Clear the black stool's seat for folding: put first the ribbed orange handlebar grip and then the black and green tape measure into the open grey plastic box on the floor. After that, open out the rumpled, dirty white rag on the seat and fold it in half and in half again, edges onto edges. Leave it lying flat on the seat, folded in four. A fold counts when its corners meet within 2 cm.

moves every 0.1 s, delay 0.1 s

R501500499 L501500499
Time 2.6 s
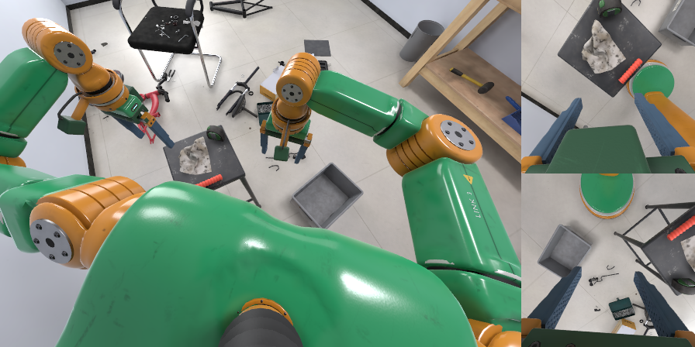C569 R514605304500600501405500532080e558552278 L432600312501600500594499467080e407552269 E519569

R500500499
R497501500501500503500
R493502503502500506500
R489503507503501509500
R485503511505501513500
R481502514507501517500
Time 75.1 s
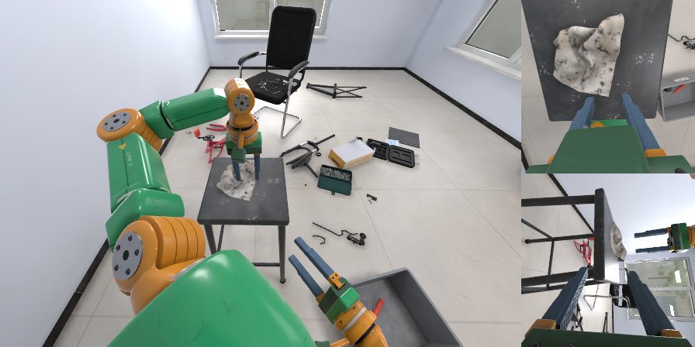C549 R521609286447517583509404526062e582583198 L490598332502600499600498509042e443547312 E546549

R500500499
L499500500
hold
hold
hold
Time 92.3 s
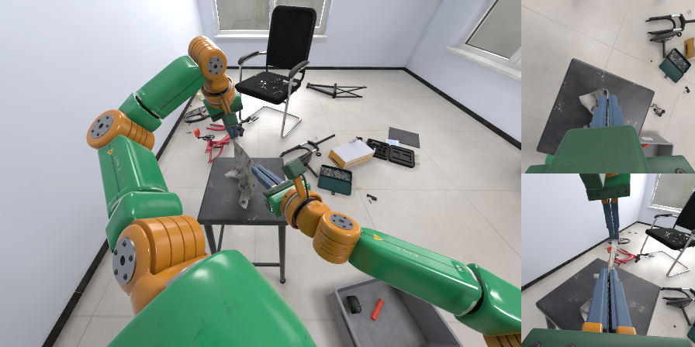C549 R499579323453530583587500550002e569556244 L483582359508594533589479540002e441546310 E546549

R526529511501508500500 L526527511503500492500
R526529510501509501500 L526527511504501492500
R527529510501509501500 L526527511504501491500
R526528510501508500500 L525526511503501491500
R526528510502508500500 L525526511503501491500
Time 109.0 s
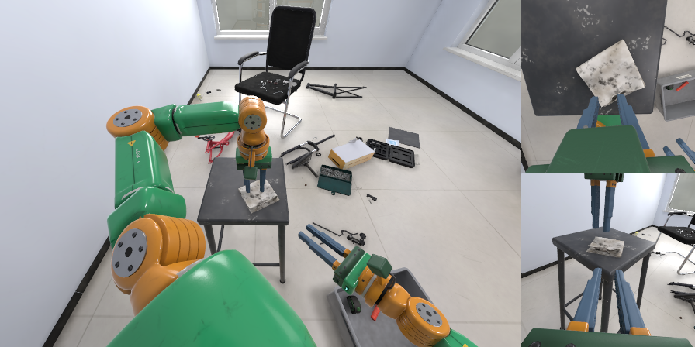C549 R528606296438524575577500564020e585575207 L497603323500600499600500510028e447546314 E546549

L498508496500474500500
L500514495500484500500
L501519493
L501513494
L500504497
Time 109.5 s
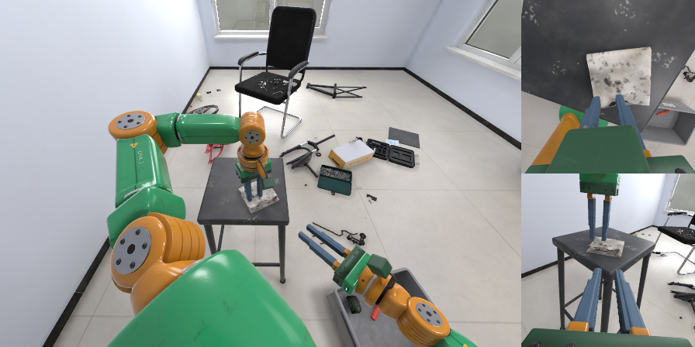C549 R528606296438524575577500564020e585575207 L497610321499600500590501544023e446548314 E546549

L500500499
hold
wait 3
L500500500
hold
hold
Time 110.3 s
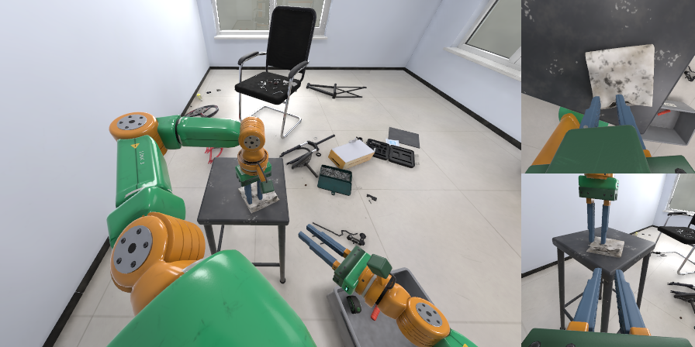C549 R528606296438524575577500564020e585575207 L497611321500600500590500544023e446549314 E546549

L500499499
hold
L500500499
L501503498
L501504496
L501504496
L501504497
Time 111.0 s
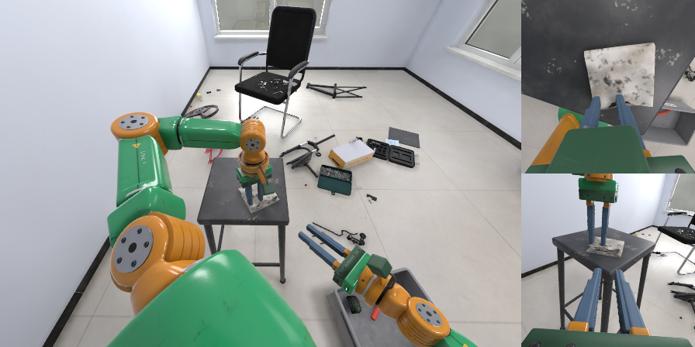C549 R528606296438524575577500564020e585575207 L497612320500600500590500544023e446549314 E546549

L501504497
L501504496
L501504497
L500503498
L500503499
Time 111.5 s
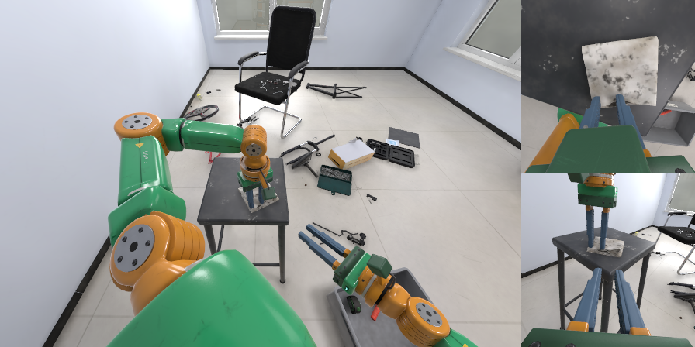C549 R528606296438524575577500564020e585575208 L498615319500600500590500544023e447549315 E546549

L500503499
L500503499
L500503499
L500503499
L500500499
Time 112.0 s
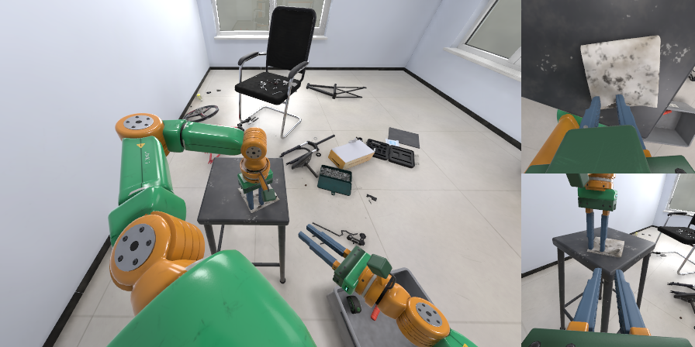C549 R528606297438524575577500564020e585575208 L498616319500600500590500544023e447549315 E546549

hold
hold
hold
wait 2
L500480499
L500463499
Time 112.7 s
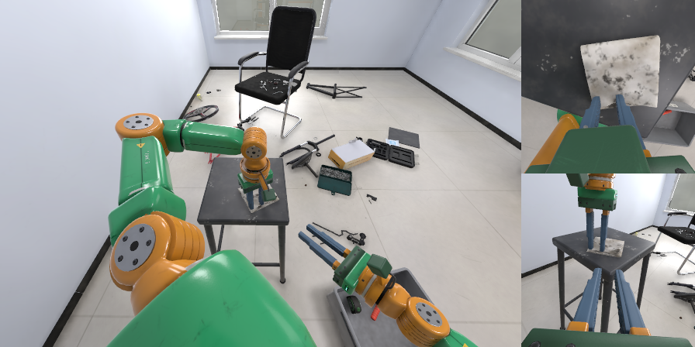C549 R528606296438524575577500564020e585575208 L498616319500600500590500544023e447549315 E546549

L500472499
hold
L500499499
hold
L502500500
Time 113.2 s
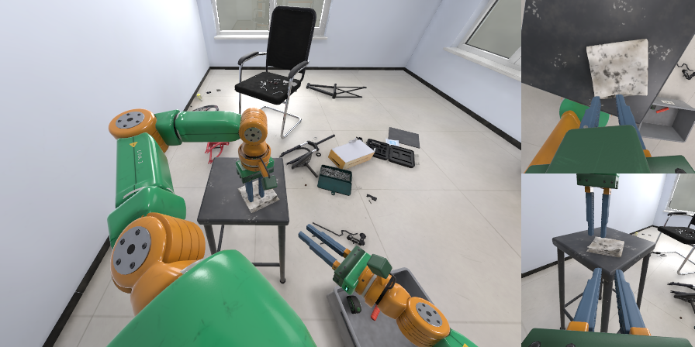C549 R528606296438524575577500564020e585575207 L498606319500600500590500544023e447547314 E546549

L515502507500499500500
L526506513
L525512511
L516514507
L507508503
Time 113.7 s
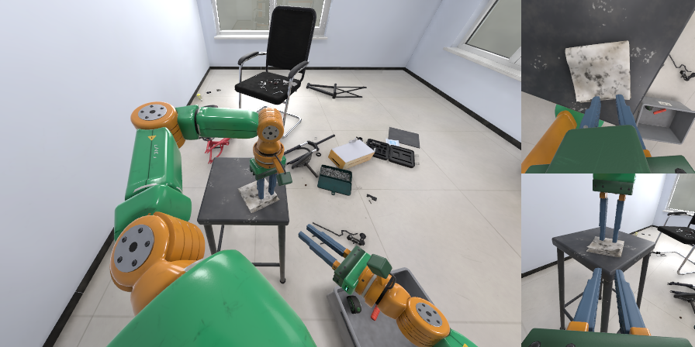C549 R528606296438524575577500564020e585575207 L506609323499600499590502545023e456546318 E546549

L502502500
hold
hold
hold
L501501499
L501503498
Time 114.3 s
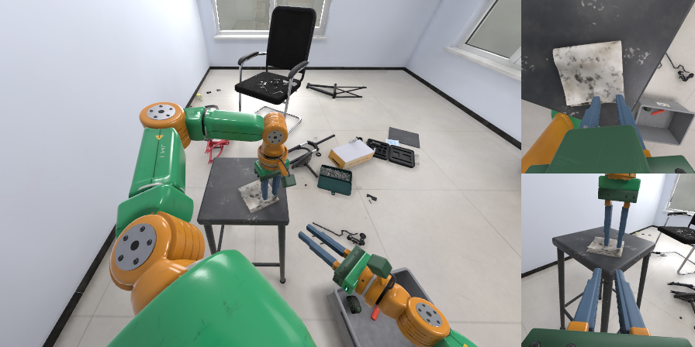C549 R528606296438524575577500564020e585575207 L508611324500600499590501545023e457546318 E546549

L500504498
L500504498
L500504498
L500504498
L500504498
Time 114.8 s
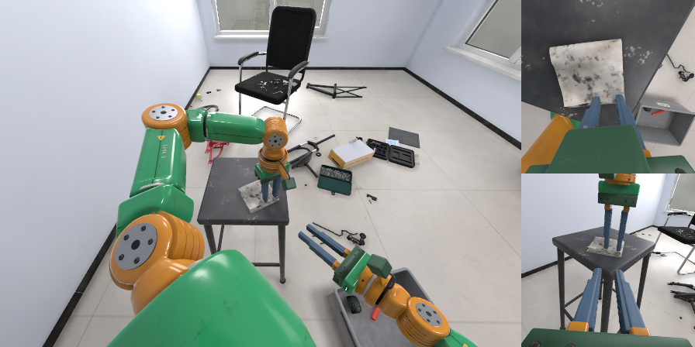C549 R528606296438524575577500564020e585575207 L508613324500600499589500545023e458547319 E546549

L500504498
L500504499
L500504499
L500503499
L500503499
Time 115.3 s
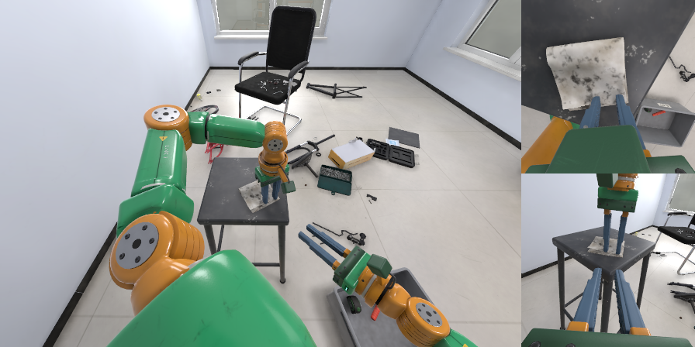C549 R528606296438524575577500564020e585575207 L509616323500600499589500545023e458548319 E546549

hold
L500500499
hold
hold
hold
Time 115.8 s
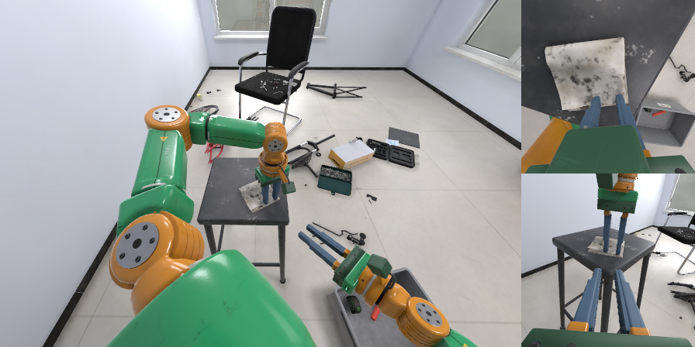C549 R528606296438524575577500564020e585575208 L509616323500600499589500545023e458548319 E546549

hold
hold
L500480499
L500464499
L500473499
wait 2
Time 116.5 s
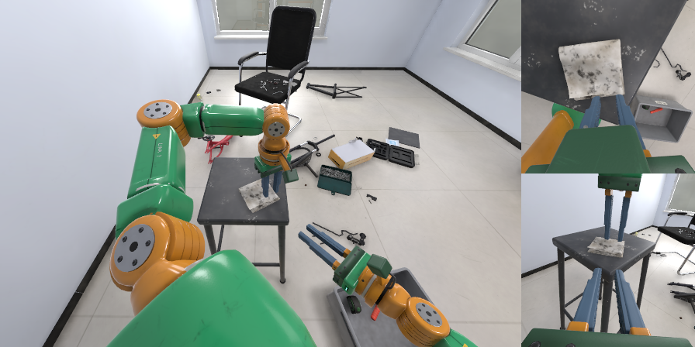C549 R528606296438524575577500564020e585575208 L509606323500600500590500545023e457545318 E546549

hold
R506496495500500500520 L493484504500500500514
R512491491500500500540 L485469510500500500529
R514490489 L483464512
R514490490500500500535 L483464512500500500514
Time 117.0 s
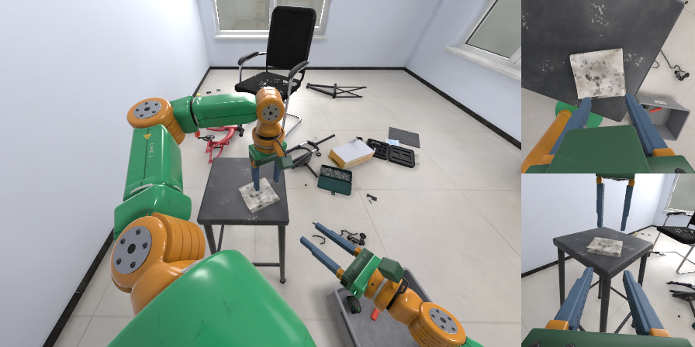C549 R531603294438524575577500564056e586573205 L504597326500600499590500544052e455544317 E546549

R515490490 L483464512
R513491491 L483465512501500501514
R508495494 L482464512
L483467511e503486498
L490480506
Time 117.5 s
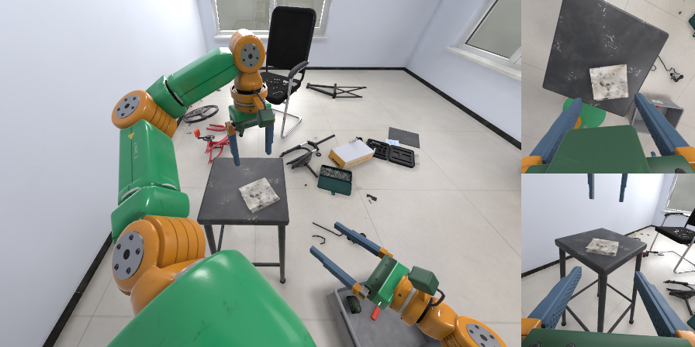C549 R538600290438525575577500564080e588568199 L495578334501600499590499544080e452540316 E546549

hold
L499499500500500501500
R500499499
L500499499
hold
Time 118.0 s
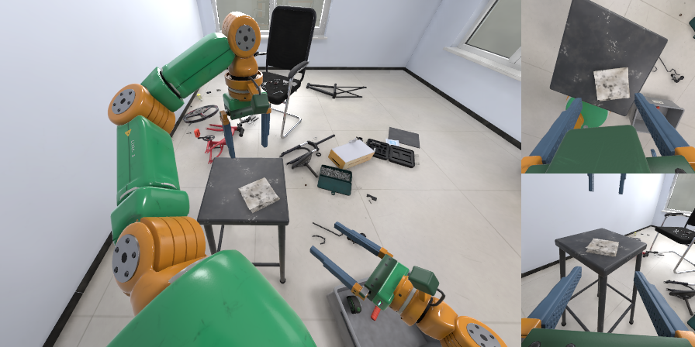C549 R538599290438525575577500564080e588568199 L494575335500600499590500544080e452538315 E546549

R500500499
hold
hold
hold
hold
